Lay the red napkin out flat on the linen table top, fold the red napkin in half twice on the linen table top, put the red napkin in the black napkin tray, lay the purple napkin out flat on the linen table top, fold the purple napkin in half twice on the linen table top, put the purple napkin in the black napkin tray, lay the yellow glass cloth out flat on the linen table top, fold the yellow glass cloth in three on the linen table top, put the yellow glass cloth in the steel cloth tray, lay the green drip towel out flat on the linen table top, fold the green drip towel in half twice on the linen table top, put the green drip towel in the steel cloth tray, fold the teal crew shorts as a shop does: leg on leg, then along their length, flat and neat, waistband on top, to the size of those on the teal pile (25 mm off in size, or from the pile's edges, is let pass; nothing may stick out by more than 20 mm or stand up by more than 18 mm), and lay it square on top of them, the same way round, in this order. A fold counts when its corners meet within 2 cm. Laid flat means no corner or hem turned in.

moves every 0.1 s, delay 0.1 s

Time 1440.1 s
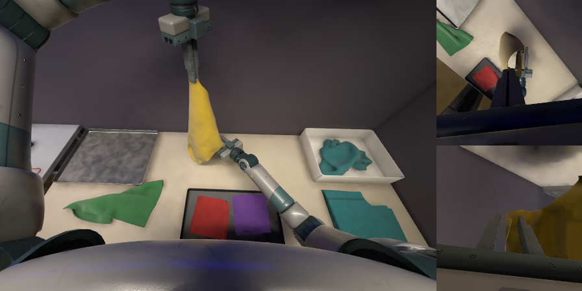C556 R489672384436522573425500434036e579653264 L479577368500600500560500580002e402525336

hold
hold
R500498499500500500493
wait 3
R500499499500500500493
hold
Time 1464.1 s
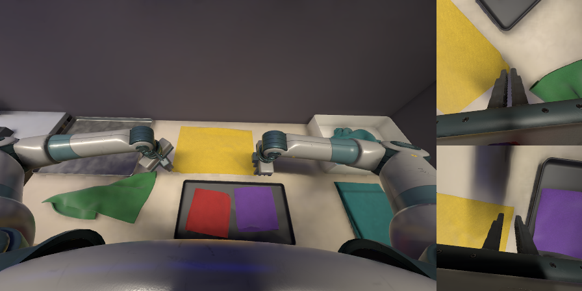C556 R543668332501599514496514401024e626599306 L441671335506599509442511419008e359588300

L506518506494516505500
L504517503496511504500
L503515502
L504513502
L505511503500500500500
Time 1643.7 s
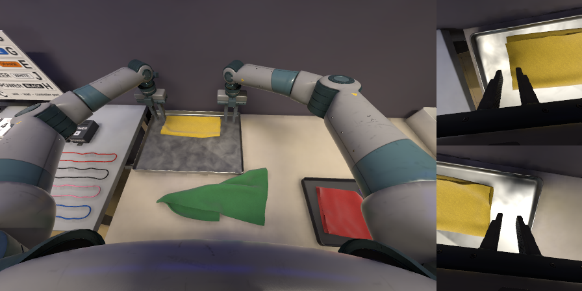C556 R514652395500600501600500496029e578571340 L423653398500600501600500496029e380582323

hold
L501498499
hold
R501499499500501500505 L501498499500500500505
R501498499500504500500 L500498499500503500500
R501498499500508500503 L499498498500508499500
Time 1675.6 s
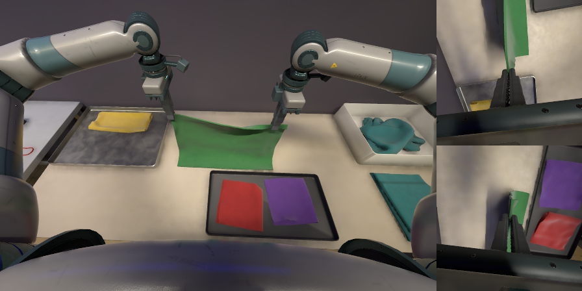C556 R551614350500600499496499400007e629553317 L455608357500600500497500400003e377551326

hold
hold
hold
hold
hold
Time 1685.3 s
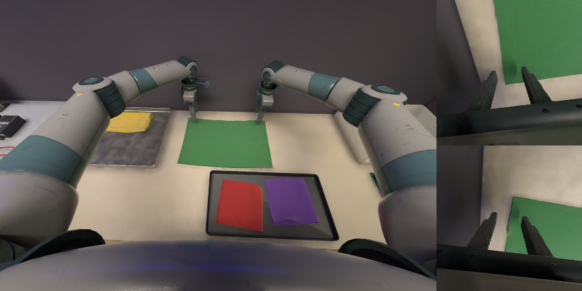C556 R553657405500600506497506400053e602573332 L466657407499600499494499400053e415574341

R500520488493499500500 L501520498
R500515495 L500516498
R499513498 L500513498
R500510499 L500510499
R500507499 L500507499
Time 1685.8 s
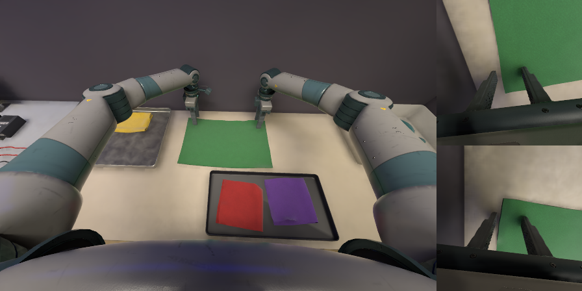C556 R553665401500600498499498400053e598578332 L467665407499600498491498400053e418579340

R500504499 L500504499
hold
hold
R500503498500500500493 L500502498500500500494
R500503497500500500487 L500502497500500500487
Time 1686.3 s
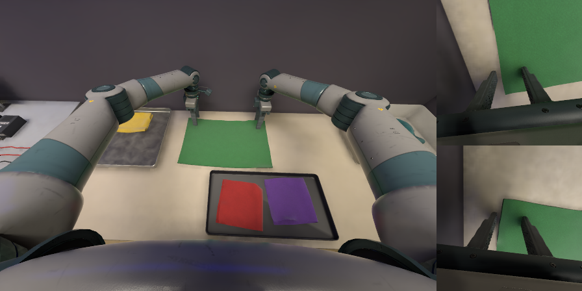C556 R553666402500600497498497400054e597579333 L467666408499600498491498400053e419580341

R500503496 L499502496
R500504495501500500490 L499503496501500500490
R500503494501500500490 L499502494501500500490
R500503494501500500496 L499502494501500500496
R500504493 L499503493
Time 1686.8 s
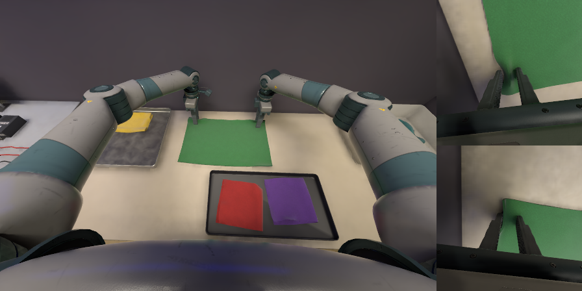C556 R553666400500600497499497400027e598579332 L467666406499600498491498400026e417580341

R500504493500500500492 L498503493500500500493
R501503493 L498502492
R500503493500500500490 L499502493500500500494
R500503492500500500490 L499503493
R500504493500500500496 L499503494500500500496
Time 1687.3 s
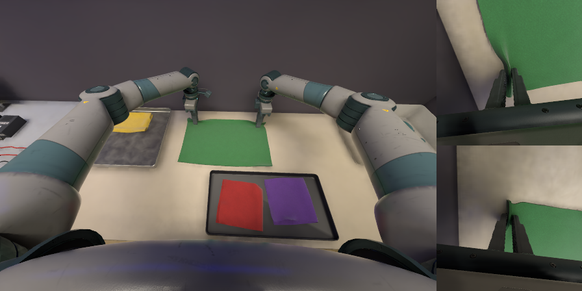C556 R553666399500600498499498400013e600579332 L467666404499600498491498400013e415580340

R500503492 L499503493
R500503493500500500495 L499503493
R501504492 L499503492
R501504492 L498503492
hold
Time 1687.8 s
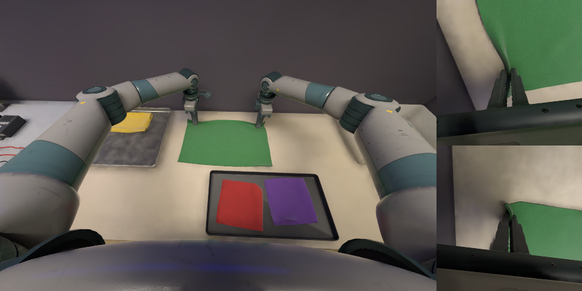C556 R553666397500600498498498400004e602579331 L466666402499600498491498400009e414580339

L499502495
hold
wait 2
R501499497 L499498497
R501493496501500499500 L499493496501500500500
R501484493502500499500 L499483494503499500500e489490500
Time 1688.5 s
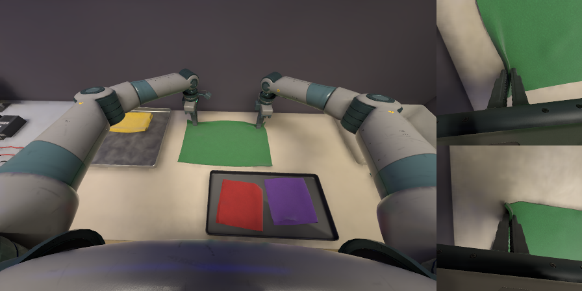C556 R553666396500600498498498400004e603579330 L466666401499600498491498400009e412580339

R500475491504500500500 L499474491504499499500
R500468486505501500500 L498467486505498499495
R499465482506501500500 L498465481506499499500
R499466478507501500500 L498466478507499500500
R498469476507500500500 L498469475507499500500
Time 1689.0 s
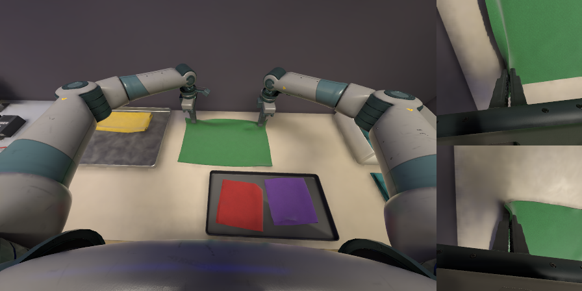C556 R553656392500600504498504400004e610574327 L466656397500600504492504400005e403574337

R498472473508500500500 L499472473507498500500
R498475470508500500500 L499476469508498499500
R499479467509501500500 L498480466509498499500e474492489
R498483465509501500500 L498483464510498499500
R498488464510501500500e520496485 L497488463510498499500
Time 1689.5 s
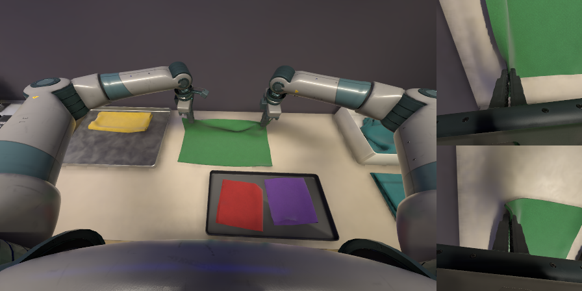C556 R553645381501599516497516401004e622569321 L465645386500599516495516401005e391570333

R498493463510500500500 L497494462510498499500
R498500463510500500500 L497501462509499499500
R498506463509500500500 L498507462509500499500
R497512464509500499500 L498512463509500500500
R498516465509500499500 L498516464509500500500
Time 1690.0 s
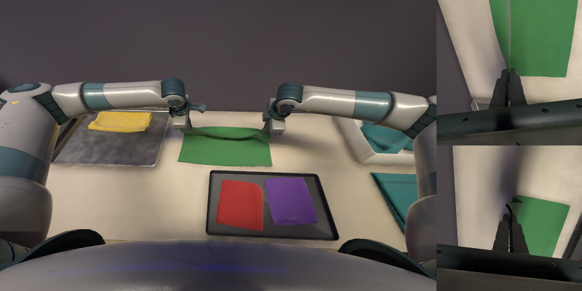C556 R552643366501595530497530405004e630569315 L464643371501595530497530405005e382571328

R498519467508500500500 L498519466508500500500
R498521470507500500500 L498522469507500500500
R499521475505500500500 L498520475505500500500
R499518481504500500500 L499517481504500500500
R499511489 L499511488
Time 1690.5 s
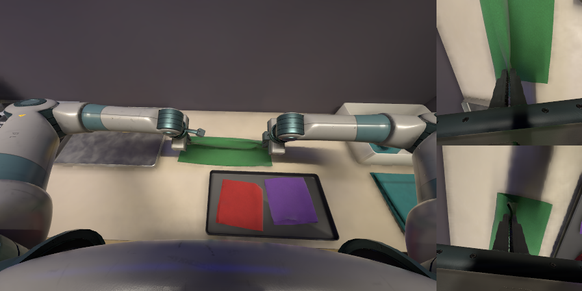C556 R552651354501592540497540408004e633577310 L464651358501591540497540409005e379579324

R499505494
L499501497501500500500
L500499499
hold
hold
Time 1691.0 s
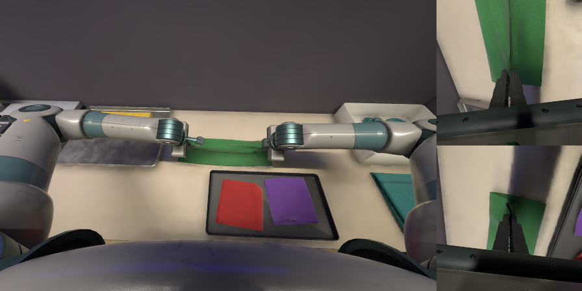C556 R551654351501591542497542409004e633580309 L463654355501591542497542409005e379582322

hold
R500506494502500500500 L500506496502500500500
R499513489504500500500 L500513493503500500500e500509496
R499519485505500499500 L500519489504500499500
R499519485505500499500 L500519489505500499500
R499514488 L500514491
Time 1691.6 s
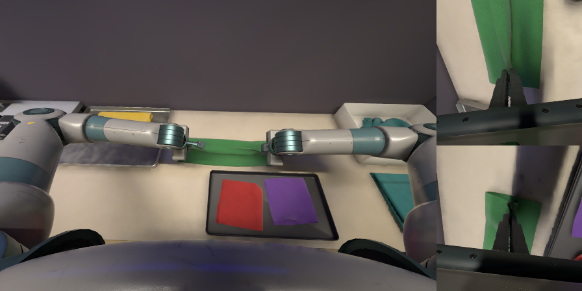C556 R551658349501590544497544410004e633584307 L464658354501590544497544410005e379585321

R500507493502500500500
hold
hold
R500499499
hold
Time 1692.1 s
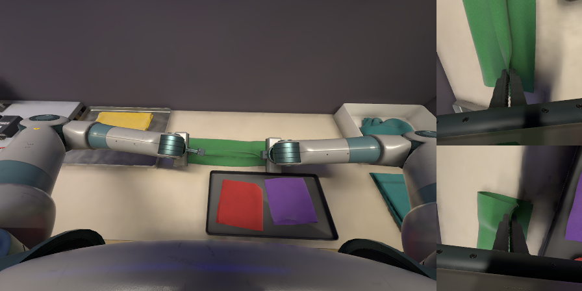C556 R551662346502588547497547412004e633587305 L464661352501588547497547412005e379588320

R500499500499500500515 L499499499499500500514
R500499500496500500500 L499499500497500501500
R500499499492500500518 L499499498492500501509
R499499494487500501500e498485510 L500499494487500501500
R499499488482500501500 L499500488482500500500
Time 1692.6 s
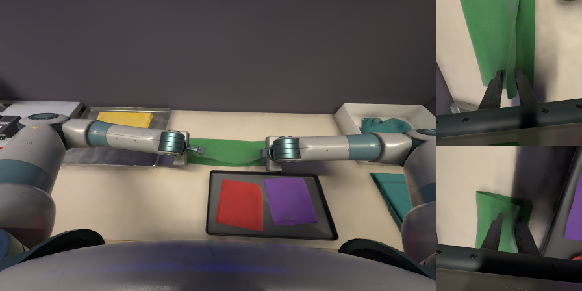C556 R551662346502591542497542409027e633586306 L463662352501591542497542409027e379588321

R499500482480500501500 L499501483480500500500
R499501479479500501500 L499501478479500500500e502487507
R499502477479500501500 L499501477479500501500
R499501478480500501500 L499500478480500501500
R499498481483500501500 L500498482483500501500
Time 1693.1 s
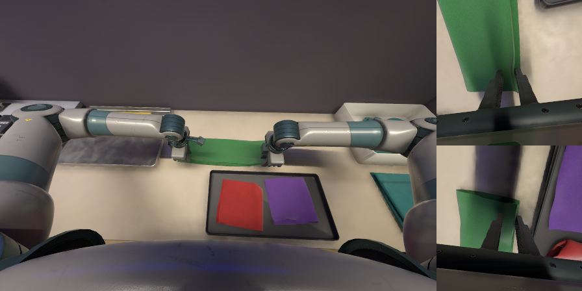C556 R551662339501599515497515401027e632580310 L463662344500599515497515401027e380582323

R499492487487500500505 L500493486488500500505
R499485491 L500486491493500500500
R499480496496500500500 L499480495496500500500
R499477498 L499477498
R499478499 L500478499
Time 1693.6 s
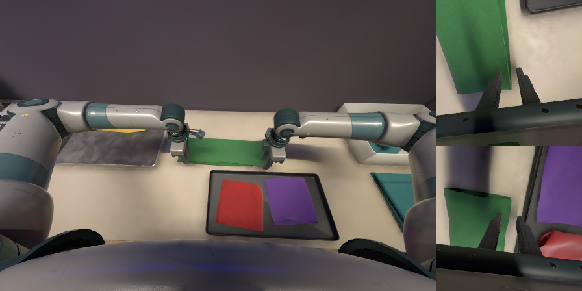C556 R551657334500600501497501400032e631577311 L463657340500600501497501400032e380579325

R500482499 L500481500
R500487499499500500503 L500486500499500500503
hold
R500496499500500500496 L500497499500500500495
hold
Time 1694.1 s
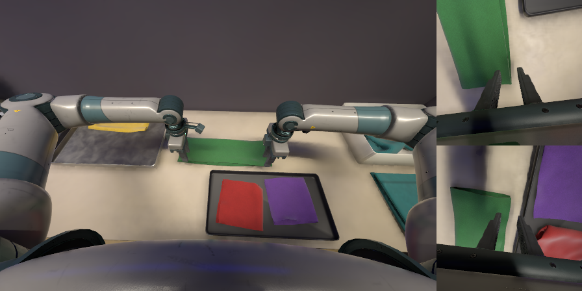C556 R551651335500600500497500400030e632573312 L463651340500600500497500400030e380575325

hold
hold
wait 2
R507496500 L506497501500496500504
R516493502500500500505 L513494504500492500500
R529488504 L524491507500485500500
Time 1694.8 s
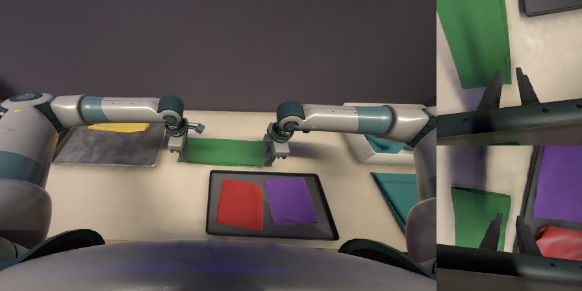C556 R551651335500600500497500400030e632573312 L463651340500600501497501400031e380575326

R538485506e525482477 L533489510500481500500
R544482507 L539488511500478500500
R545482507 L542488511500476500504
R544482507 L543490511500476500500
R543482507 L543492510500476500500
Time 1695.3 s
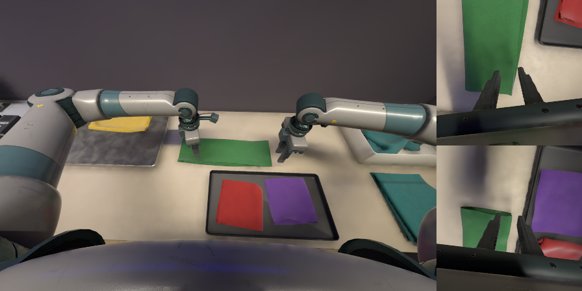C556 R566645337500600500497500400035e642567302 L476647345500600500523500403038e392576333

R542482506 L545494509501476500500
R541483506500500499504 L546495507501476500505e547503515
R539484506 L550497506501476500500
R537486506500500499497 L554499505501476500500
R534488506 L560501505501476500500
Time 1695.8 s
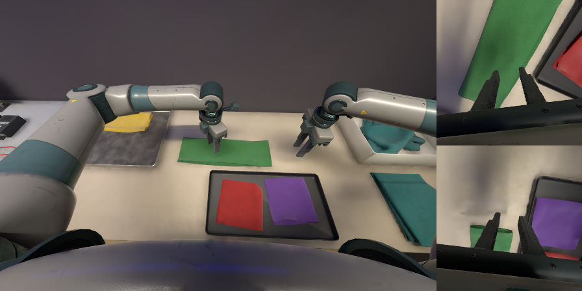C556 R583639341500600500497500400039e651561290 L495645349499600500555501417043e411578340

R531488505500500500500 L564502505501477500504
R530489505 L566502504501478501500
R528489505 L566502503501478501500
R528490505e506492488 L566503502502478501500e570502498
R528490505500500499503 L565504502502478500504
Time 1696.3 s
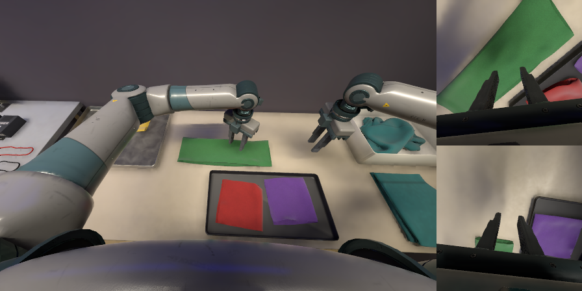C556 R597634343500600500497500400036e655559282 L521646351497600500580502439047e438581342

R529490505 L563505503502477500500
R530489506 L560506503502477500500
R532488506 L552508502502476500500
R533486508 L544510501502476500504
R535484509 L531514500502478500500
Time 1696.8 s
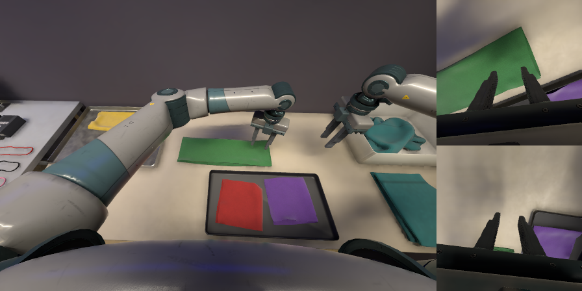C556 R609630346500600500497500400039e658555277 L547648353496600500595504469051e465581339

R536483511 L520519500501480500500
R532485511 L509524500501487500500e515511490
R526487510 L502527500
R515491507 L500521499
R507494503
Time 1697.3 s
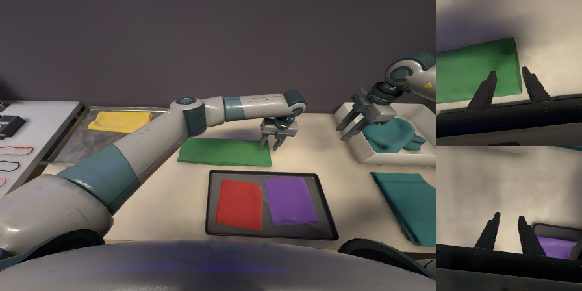C556 R623625351500600500497500400039e659554274 L556657353495600500600505493055e476585334

hold
hold
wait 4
R498499500 L498499499
hold
hold
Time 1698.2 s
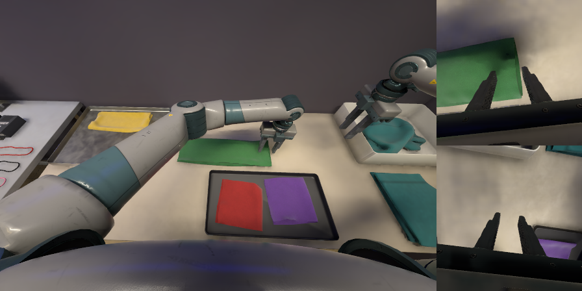C556 R625624352500600500497500400039e659553274 L556660353495600500600505493055e476587333

R498498499
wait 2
L499501499500499500500
L499503499
R499499499 L499506500
L500509500500498500504
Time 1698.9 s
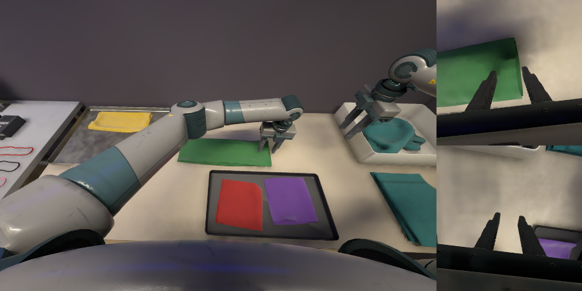C556 R624623352500600500497500400039e659553274 L555661353495600500600505494055e476587333

L500511500
L500511499500498500497
L499509499
L499507500
hold
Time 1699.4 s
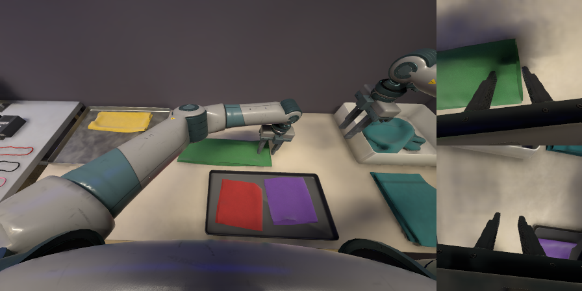C556 R625624352500600500497500400039e659554274 L556665353494600500600505496056e477590332

hold
hold
L498504499500499499490
L497503499501499499490
L496503499501500499490
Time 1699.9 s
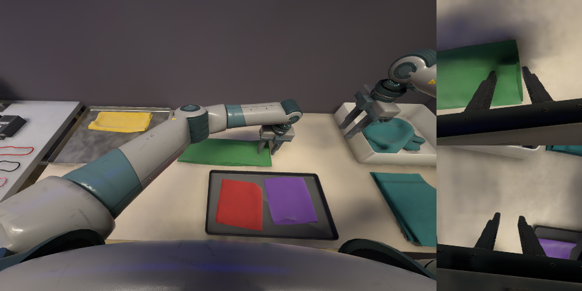C556 R625624352500600500497500400039e659554274 L556665354494600500600506496056e478590332

L496504499500500498490
L494504499
L494504499500500498490
L493504499500500499500
L493504499500500499492
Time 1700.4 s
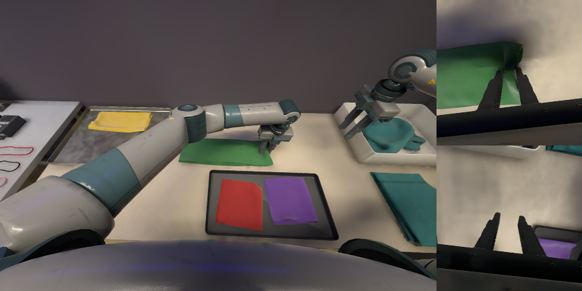C556 R625624352500600500497500400039e659554274 L554665354494600500600506497028e476590333

L492504499
L493504499500500499493
L492504499
L492504499500500500492
L492504499
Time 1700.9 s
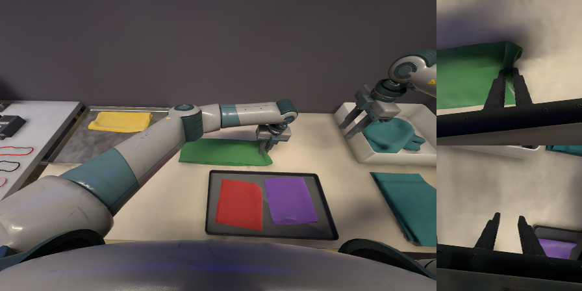C556 R625624352500600500497500400039e659554274 L552665354495600501600505497016e473590334

L492504499499500500493
L492504499499500500493
L492504499500500500493
L493504500
L494504500
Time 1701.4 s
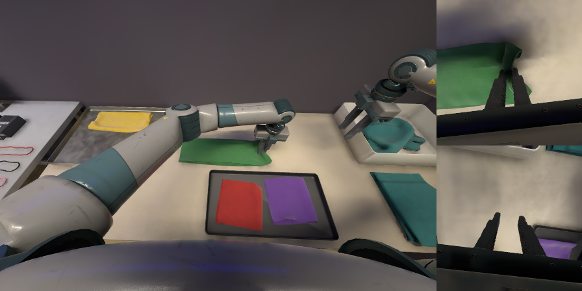C556 R625624352500600500497500400039e659554274 L550665354495600500600505497014e471591334

hold
hold
hold
L496501499500500499500
L496497499500500498500
L495490499500500497500e491495504
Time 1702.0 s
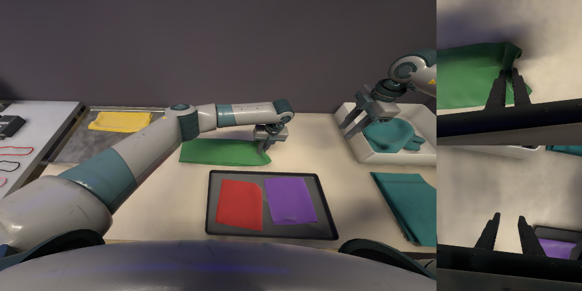C556 R625624352500600500497500400039e659554274 L550665354495600501600505496014e470591334

L495484499499500496500
L493476499499500496500
L492472499499500495500
L492473500500500496500
L493478500
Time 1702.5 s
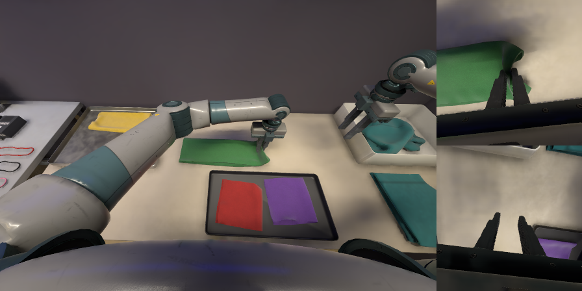C556 R625624352500600500497500400039e659554274 L548659354501600500600499496012e464589337

L495486500
L497492499500500499500
hold
hold
hold
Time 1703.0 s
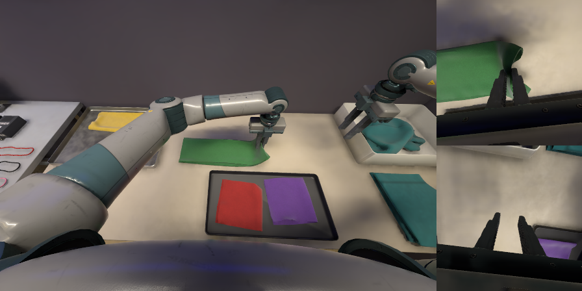C556 R625624352500600500497500400039e659554274 L546653354503600500600497496012e460587338

hold
hold
hold
L497493499
L493486499500500499500
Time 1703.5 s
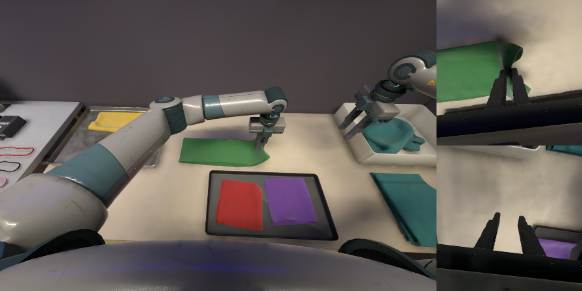C556 R625624352500600500497500400039e659554274 L546653354503600500600497496012e460587338

L487476500500500498500
L482470500500501497500
L477466501500501497500e474485509
L474467501499501497500
L471468501499501496500
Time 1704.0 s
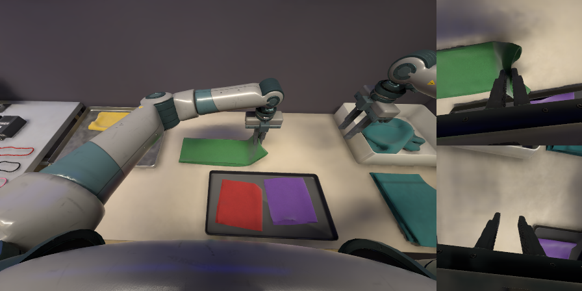C556 R625624352500600500497500400039e659554274 L541644354506600501600494496012e453584340

L469471501499501496500
L467474500499500495500
L464477500500500496500
L462480501500500495500
L461483501499500495500
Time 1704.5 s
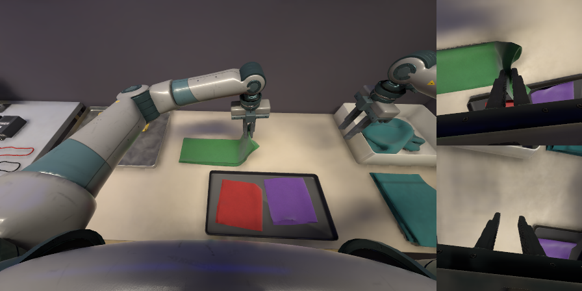C556 R625624352500600500497500400039e659554274 L529633355513599500599487495012e437581342

L461487501499500495500
L460491501499500495500
L459494501500500494500e452502491
L459497501500500494500
L459500501500500494500
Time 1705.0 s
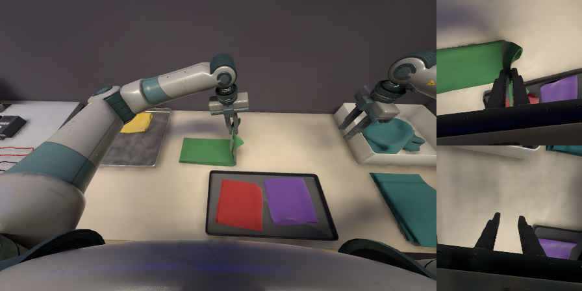C556 R625624352500600500497500400039e659554274 L513628356520598500598480495012e418581340

L459503501499500494500
L459507501499500494500
L459510501499500494500
L460512501500500494500
L461515501500500494500
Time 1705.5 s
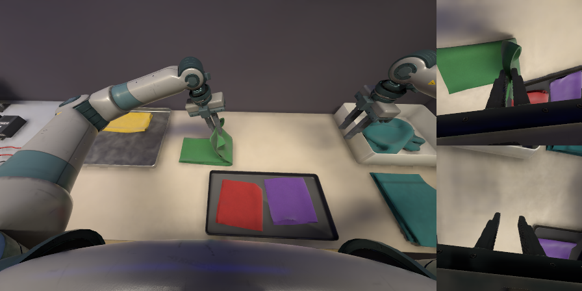C556 R625624352500600500497500400039e659554274 L497629357529596499596471495012e398584333

L463518501500500494500
L465522501500500495500
L467525501500500495500
L469527501500500495500
L472529501500500494500
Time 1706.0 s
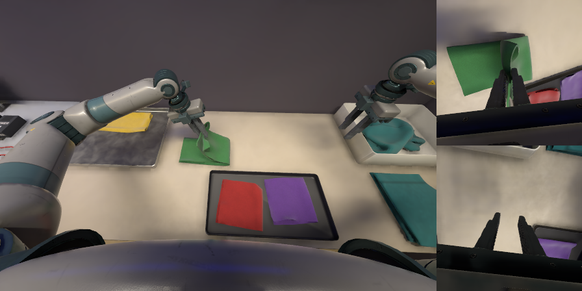C556 R625624352500600500497500400039e659554274 L482638357536593499593464495012e382589322

L475530500500500494500
L480527500500500495500
L485522500
L490513500500499498500
hold
